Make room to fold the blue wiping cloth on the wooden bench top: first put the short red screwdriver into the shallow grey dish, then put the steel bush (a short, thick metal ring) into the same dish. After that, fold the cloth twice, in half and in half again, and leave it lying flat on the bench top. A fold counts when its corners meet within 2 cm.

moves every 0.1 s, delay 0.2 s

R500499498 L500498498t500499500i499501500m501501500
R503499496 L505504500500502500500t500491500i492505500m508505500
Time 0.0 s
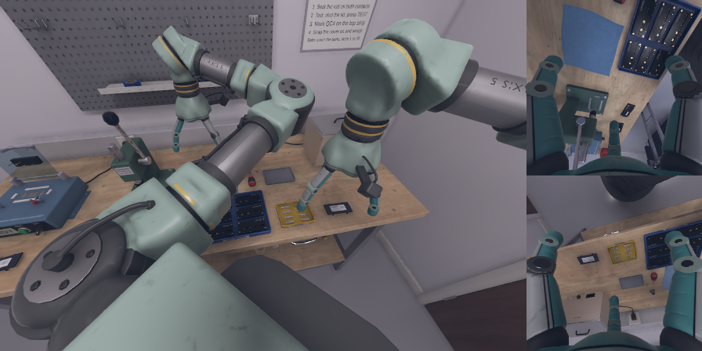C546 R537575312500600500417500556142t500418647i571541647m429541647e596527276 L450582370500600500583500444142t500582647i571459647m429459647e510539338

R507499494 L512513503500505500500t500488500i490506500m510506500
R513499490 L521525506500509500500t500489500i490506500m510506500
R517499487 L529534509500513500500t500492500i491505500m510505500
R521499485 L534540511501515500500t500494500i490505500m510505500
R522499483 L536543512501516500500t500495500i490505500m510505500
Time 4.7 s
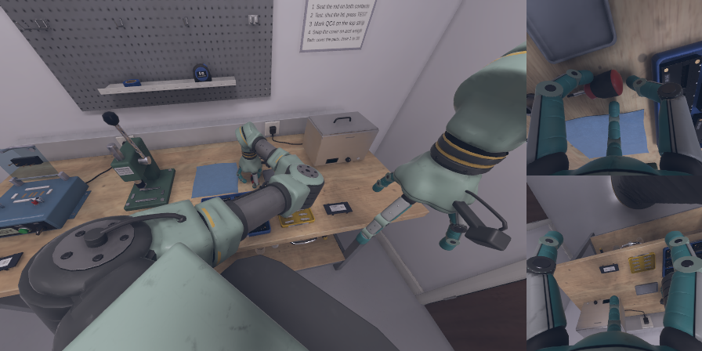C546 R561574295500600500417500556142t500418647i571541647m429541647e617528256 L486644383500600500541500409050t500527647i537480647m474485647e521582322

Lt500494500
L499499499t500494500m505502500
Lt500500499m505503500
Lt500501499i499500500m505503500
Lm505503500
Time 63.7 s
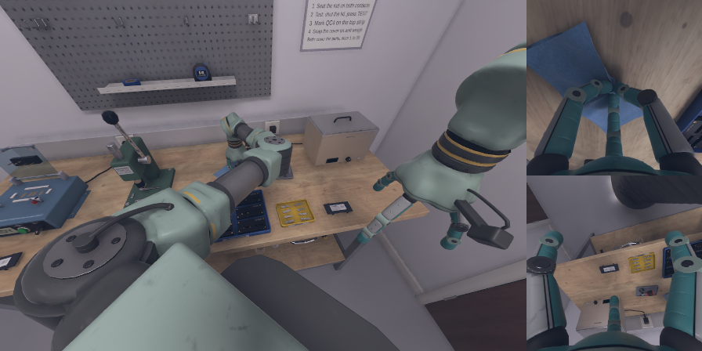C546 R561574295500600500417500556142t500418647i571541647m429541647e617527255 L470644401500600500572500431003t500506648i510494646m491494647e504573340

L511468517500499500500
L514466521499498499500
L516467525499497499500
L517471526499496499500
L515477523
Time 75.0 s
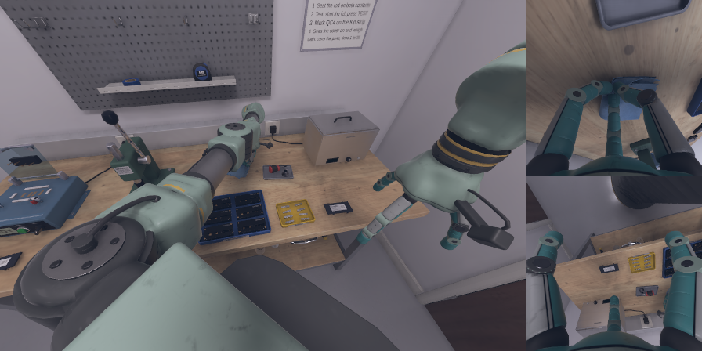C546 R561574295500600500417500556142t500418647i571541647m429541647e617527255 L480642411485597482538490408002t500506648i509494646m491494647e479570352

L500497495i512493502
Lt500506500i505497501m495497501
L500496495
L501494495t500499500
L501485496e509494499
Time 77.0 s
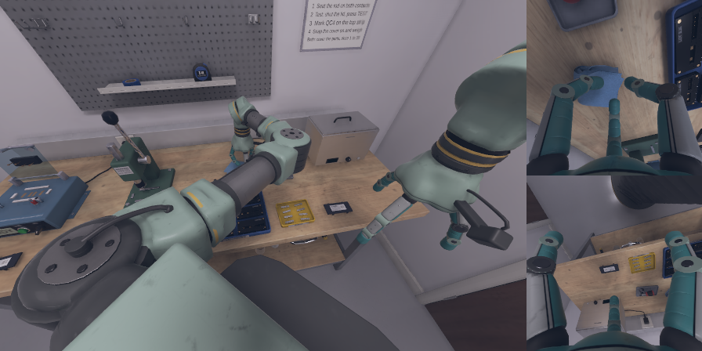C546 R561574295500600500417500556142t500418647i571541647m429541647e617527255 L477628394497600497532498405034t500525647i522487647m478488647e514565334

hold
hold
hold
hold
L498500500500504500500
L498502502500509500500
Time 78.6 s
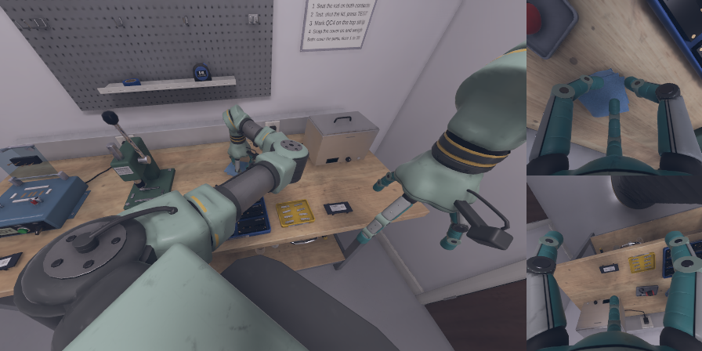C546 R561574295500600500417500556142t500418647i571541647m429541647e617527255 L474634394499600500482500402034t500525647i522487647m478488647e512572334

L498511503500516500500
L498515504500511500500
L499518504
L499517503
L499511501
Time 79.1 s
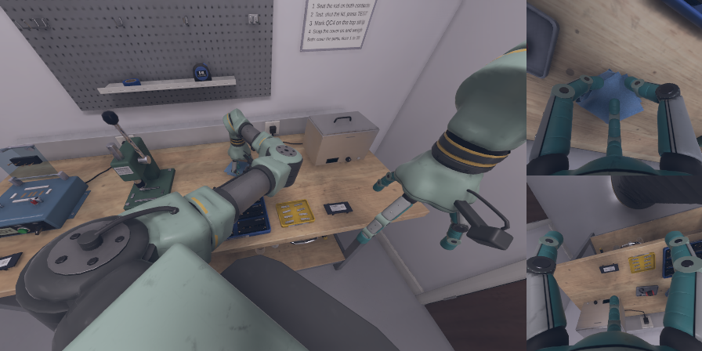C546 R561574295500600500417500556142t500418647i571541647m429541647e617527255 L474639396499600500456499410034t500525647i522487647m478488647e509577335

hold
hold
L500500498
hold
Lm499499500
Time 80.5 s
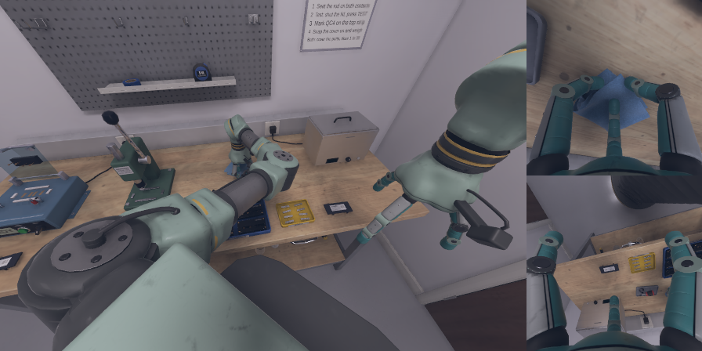C546 R561574295500600500417500556142t500418647i571541647m429541647e617527255 L473644397497600503454502411034t500525647i521488646m478488646e509581334

L502500494516500511500
L502500494515500511500
L501501495512500508500i501500501
hold
Li502500501
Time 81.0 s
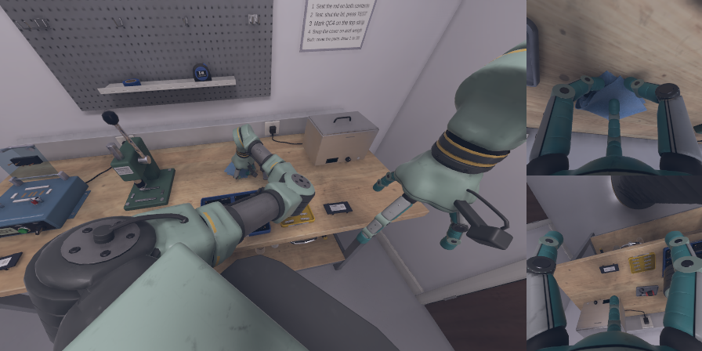C546 R561574295500600500417500556142t500418647i571541647m429541647e617527256 L474644396484596523454514412033t500524646i520488646m478487647e517589323

Lm501501500
Lt500502501
Li503500501
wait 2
L500502499500496500500t500496501i497503501m505503500
L502502498500490500500t500496500
L503502498500485500500t500495500i497503500m505503499
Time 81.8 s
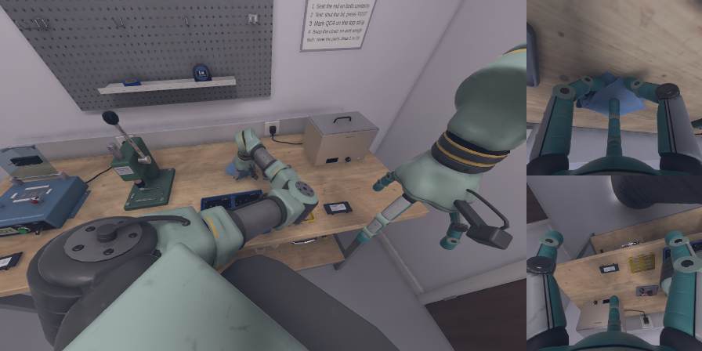C546 R561574295500600500417500556142t500418647i571541647m429541647e617527256 L474644396482595527453516413032t500524646i520487646m479488647e519592319

L504502498500482500500t500495500i496503500m505503500
L504501498500480500500t500499500i500501500m502501499
L505501498500479500500t500495498i493505497m508505496
L504501498500480500500t500490495i486509492m515509491
L503500498501483500500t500487494i483511490m519511489
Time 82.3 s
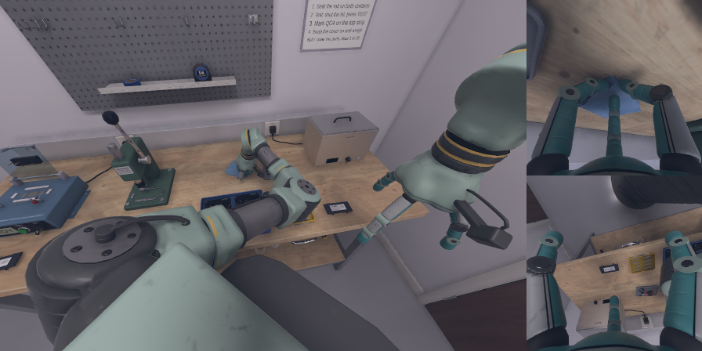C546 R561574295500600500417500556142t500418647i571541647m429541647e617527256 L475644395476595522473516405018t500517646i514491646m485491647e520590319

L501499498501487500500m514508492
L500499498t500497499i494503498m507503497
Lt500501501i499500501m502500500
L499499499i499499501m501499500
Li500499501m501499500
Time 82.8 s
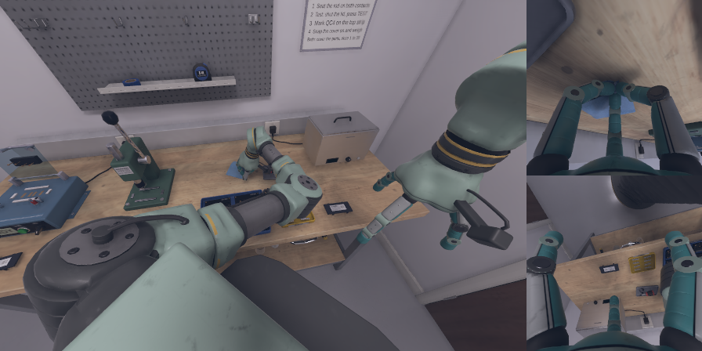C546 R561574295500600500417500556142t500418647i571541647m429541647e617527255 L477645394471594516496516401003t500511644i508496642m492497643e520588319

Lt500501501m500499501
Li501499501
hold
L499498499t500502501m500499500
Lt500505502i505497502m496497501
L499497499t500509502i509495502m491495502
L499496499t500509502i510494502m490494502
L499496499t500509501i509494502m493496501
L500495499t500506500i507495501
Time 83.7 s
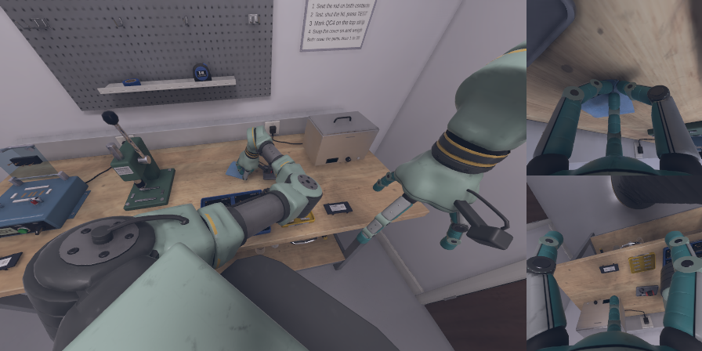C546 R561574295500600500417500556142t500418647i571541647m429541647e617527255 L476644395471594516496516401012t500515645i511494645m488493646e520587320

L500489499t500503500i505497501
L500479498t500499500i504498501
L500472497498500497500i500501500
L501471495496500493500i498501500
L501475494493501488500i497502500
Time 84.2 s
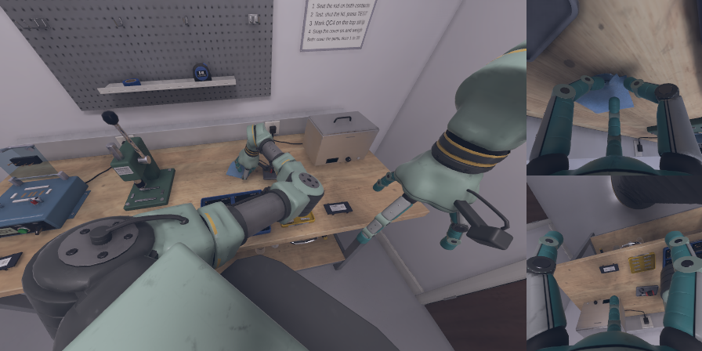C546 R561574295500600500417500556142t500418647i571541647m429541647e617527255 L477639394472594516496516401030t500523646i522487647m481489647e522584320

L500481493491501486500
L500485494491501485500
L501488494492501487500
L501490495494501489500
L501493495495501492500
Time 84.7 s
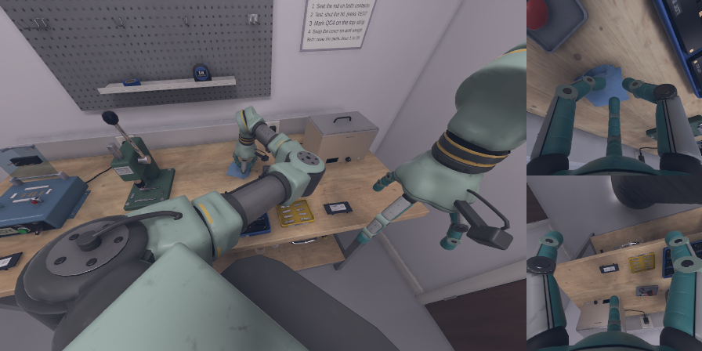C546 R561574295500600500417500556142t500418647i571541647m429541647e617527255 L478631392488599507497507400028t500522646i519489647m481489647e520573327

L501495496497500494500
L500497497498500497500
hold
L499498499
hold
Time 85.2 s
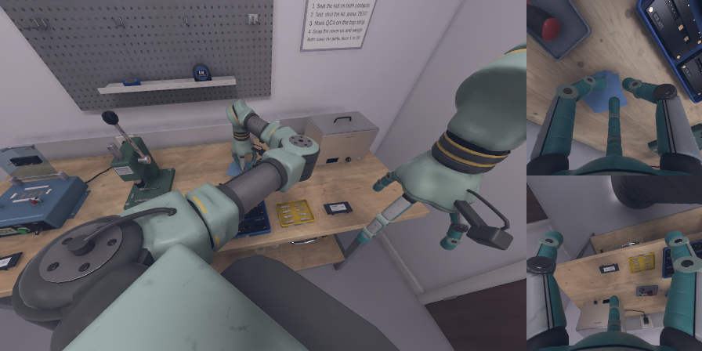C546 R561574295500600500417500556142t500418647i571541647m429541647e617527255 L479628390500600500496500400027t500522646i519489647m481489647e517566331

hold
L500500499500495500500t500503500i503498500m497498500
L500502500500490500500
L501504500500484500500
L501505501500481500500
L502506500500479500500
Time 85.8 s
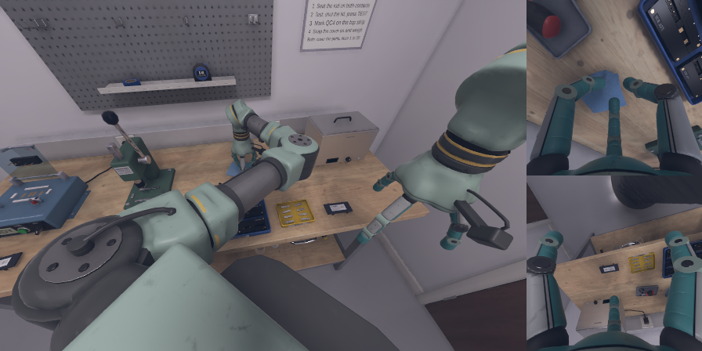C546 R561574295500600500417500556142t500418647i571541647m429541647e617527255 L479628390500600499502499400031t500524646i520488647m479488647e517566332

L502506501501478500500
L502507501501478500500
L502507501501478500500
L502508501500478500500
L502508501500478500500
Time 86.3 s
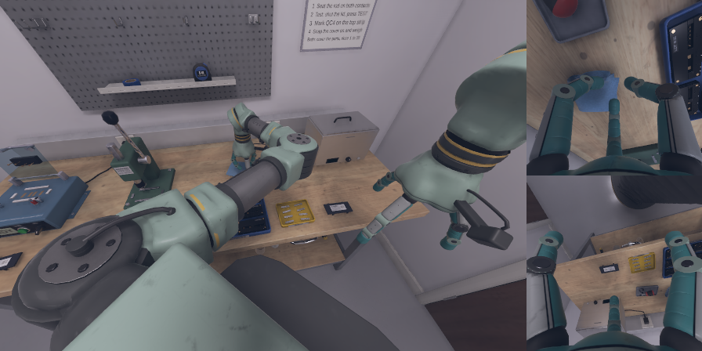C546 R561574295500600500417500556142t500418647i571541647m429541647e617527255 L480632391500600500534500406034t500525646i522487647m478487647e517566332

L502509501500478500500
L502509501500479500500
L502512500500482500500
L501514500500486500500
L500517499500492500500
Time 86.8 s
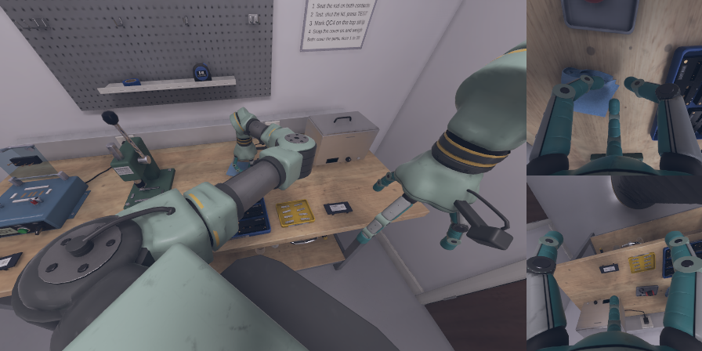C546 R561574295500600500417500556142t500418647i571541647m429541647e617527255 L481636392500600500564500423034t500525646i522487647m478487647e516566332

L500518499
L500513499
hold
hold
hold
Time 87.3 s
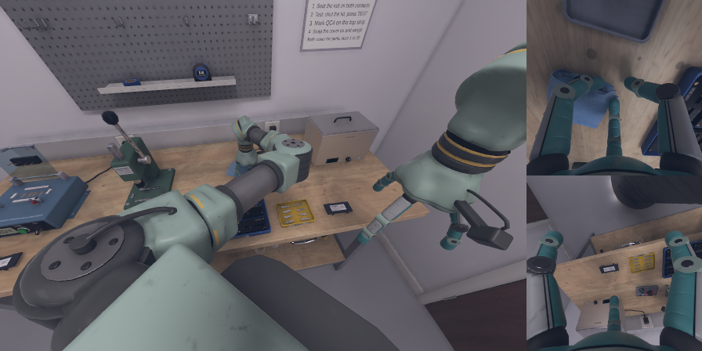C546 R561574295500600500417500556142t500418647i571541647m429541647e617527255 L481644393500600499573499432034t500525646i522487647m478487647e515570332

hold
L499500499
hold
L499501499m501500500
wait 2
Lm504502501
L500500498500500500500
Lm504502501
L500501499m504503501
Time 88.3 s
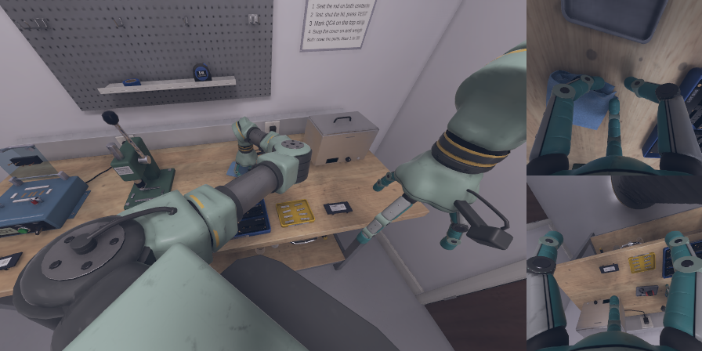C546 R561574295500600500417500556142t500418647i571541647m429541647e617527255 L481644393500600500573500432032t500525646i521488647m480488647e515571333

Lm504503501
L500501499m504503500
Lm505503499
Lm504502499
hold
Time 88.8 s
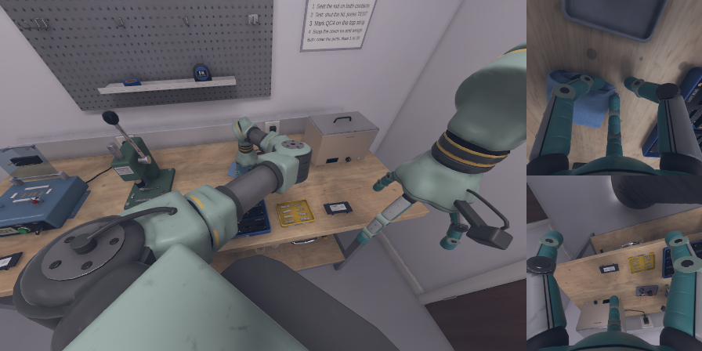C546 R561574295500600500417500556142t500418647i571541647m429541647e617527255 L481644393500600500573500432028t500525646i522487647m486492647e515571333

Lm502501500
hold
hold
Lm505503499
hold
hold
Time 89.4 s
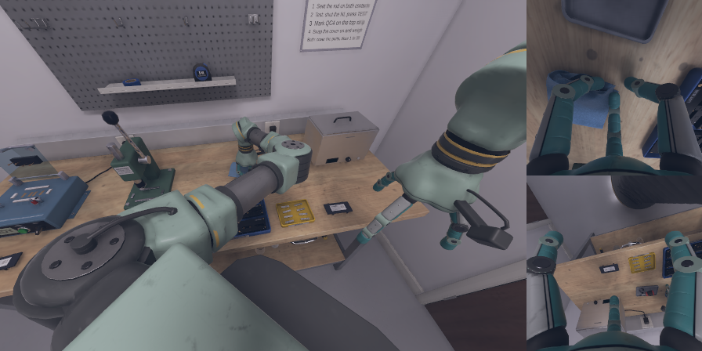C546 R561574295500600500417500556142t500418647i571541647m429541647e617527255 L481644393500600500573500432024t500525646i521487647m491495646e515571333

hold
hold
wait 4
L500486498
L501473497
L504461496
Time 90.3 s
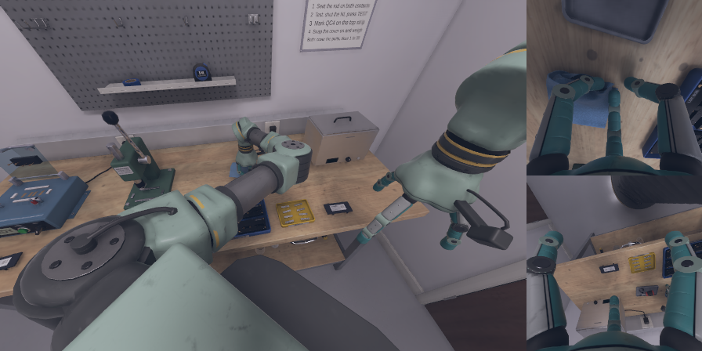C546 R561574295500600500417500556142t500418647i571541647m429541647e617527255 L481644393500600500573500432021t500525646i521487647m495497645e515570332

L507460494
L508465493
L507473494
L504484496
hold
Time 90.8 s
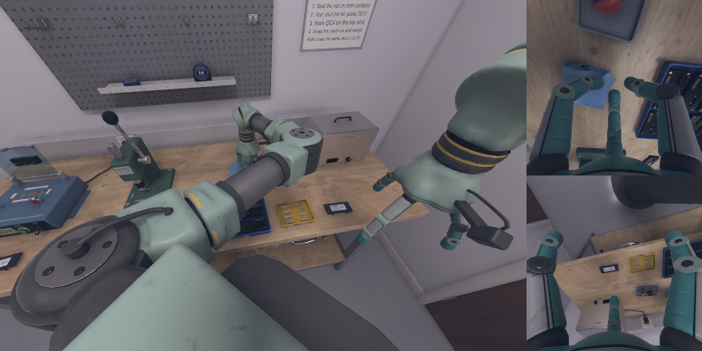C546 R561574295500600500417500556142t500418647i571541647m429541647e617527255 L484629391500600500573500432021t500525646i521487647m495497645e519561331

L500498499
hold
hold
L497506496498500501500m487493501
L494514494496500501500m484491501
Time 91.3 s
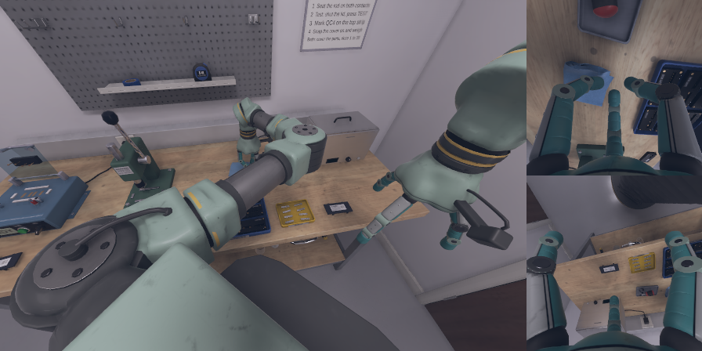C546 R561574295500600500417500556142t500418647i571541647m429541647e617527255 L485627391500600500573500432021t500525646i521487647m495497645e520559330

L491522493494500501500
L491524494494500501500
L494526495496500501500
L496525496
L498522497
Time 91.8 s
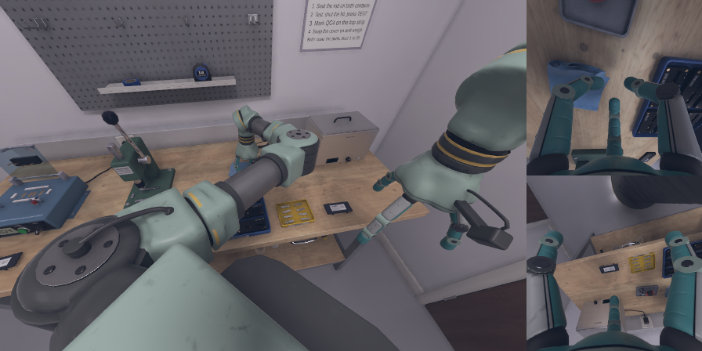C546 R561574295500600500417500556142t500418647i571541647m429541647e617527255 L482635389498600493573496432033t500525646i521487647m479488646e517563332

L499517498500500500500
hold
L500503499
hold
hold
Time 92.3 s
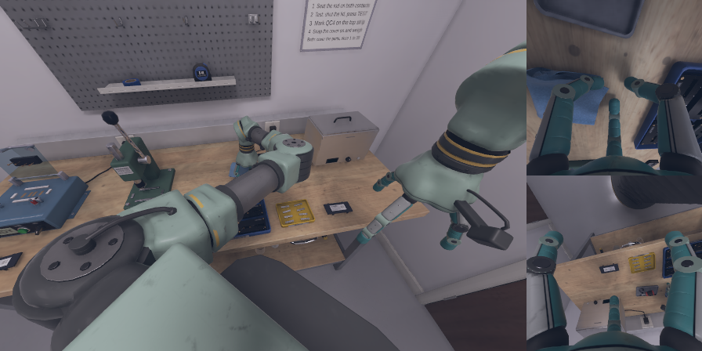C546 R561574295500600500417500556142t500418647i571541647m429541647e617527255 L481643388498600492573496432033t500525646i521487647m479488646e516569332

hold
L500500498
hold
hold
L499500499
Li501501500
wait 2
L499500497
L498500495i502500500
L497500493
L497500492
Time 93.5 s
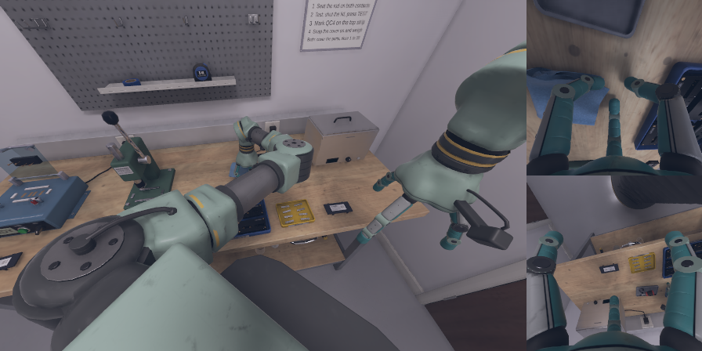C546 R561574295500600500417500556142t500418647i571541647m429541647e617527255 L481644388498600492573496432033t500525646i521488646m479488646e516570332

L497500493i501499501
hold
hold
Li500499501
hold
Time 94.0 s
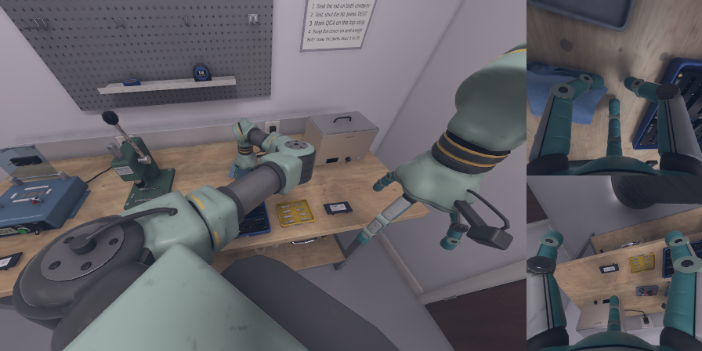C546 R561574295500600500417500556142t500418647i571541647m429541647e617527255 L480644386498600492573496432034t500525646i523488646m479488646e517570331

hold
L499492499t500495500i496501500m504502500
L499485500500501500500
L499481501501505500500i496502500m504502500
L500483502502511499500t500495500i496502500m504502500
L500485503504515498500i496502500
L499487504504518498500t500499500i498501500m501500500
L499489504504517498500t500496499i495503498m506503498
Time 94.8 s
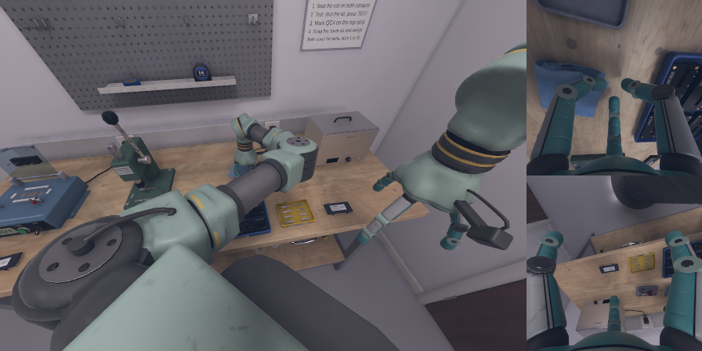C546 R561574295500600500417500556142t500418647i571541647m429541647e617527255 L480639386498600493569496428024t500519646i518489646m483490646e518567331

L499491504504515499500t500499500i498501500m501501500
L499494502503510499500t500496499i496503498m505503498
Lt500501501i500500501m499500501
hold
Lm498499501
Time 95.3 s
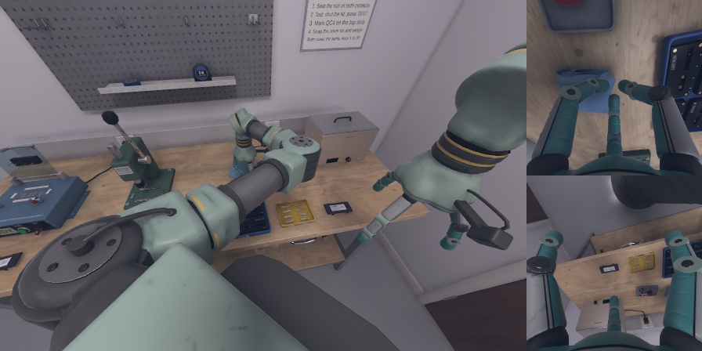C546 R561574295500600500417500556142t500418647i571541647m429541647e617527255 L480635389500600500549500413014t500515646i513492645m487493645e519567330

hold
L500500499t500501500
L500506499
L500512498
L500517498
L500518498
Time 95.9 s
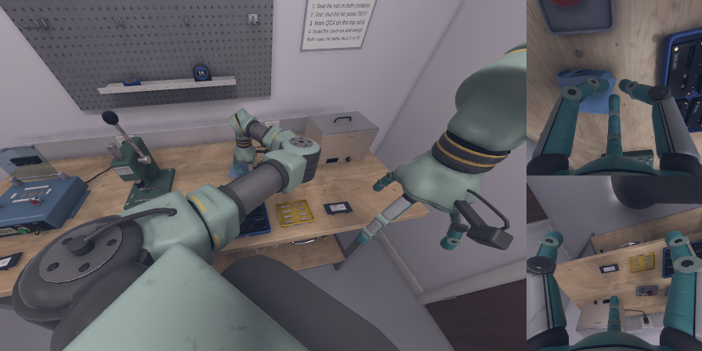C546 R561574295500600500417500556142t500418647i571541647m429541647e617527255 L480636389500600500548500412017t500517647i514492647m486492646e518567330

L500517498
L500514498
hold
hold
hold
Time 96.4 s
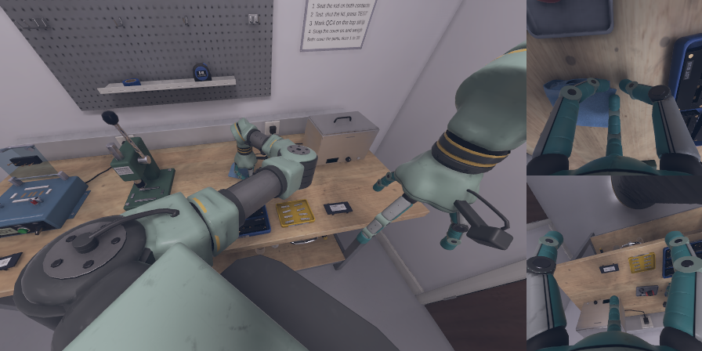C546 R561574295500600500417500556142t500418647i571541647m429541647e617527255 L481644388500600500548500412017t500517647i514492647m486492646e518572330

L500500499
Li501500500
L499501499
hold
hold
Li502500501
hold
Li502500502
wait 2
L499501498499500498500
L498502498499500495500
L498502499499500494500
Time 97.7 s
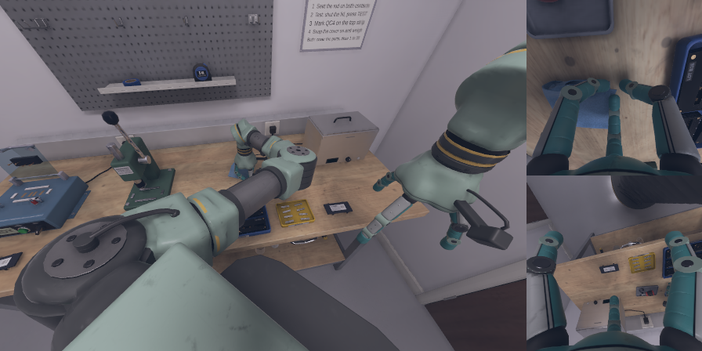C546 R561574295500600500417500556142t500418647i571541647m429541647e617527255 L481644389500600500548500412017t500517647i514492646m486492646e517573330

hold
L499502498500500498500
Li503499502
hold
hold
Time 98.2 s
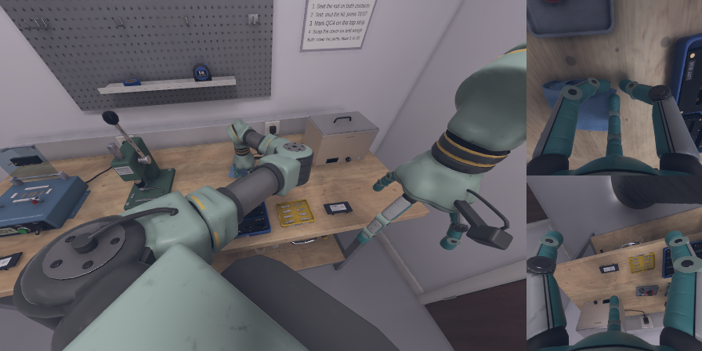C546 R561574295500600500417500556142t500418647i571541647m429541647e617527255 L480644389506600500548497413017t500517647i514492646m486492646e516572332

Lm499499501
Li503498501
hold
hold
Lm504503500
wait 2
Lm505503500
Lm505503499
hold
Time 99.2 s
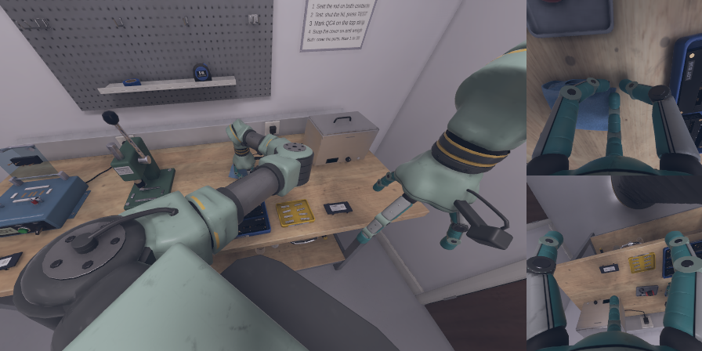C546 R561574295500600500417500556142t500418647i571541647m429541647e617527255 L480644389506600500548497413014t500517647i514492646m490494646e516572332

hold
hold
hold
L499494499
L500489499
L500483499
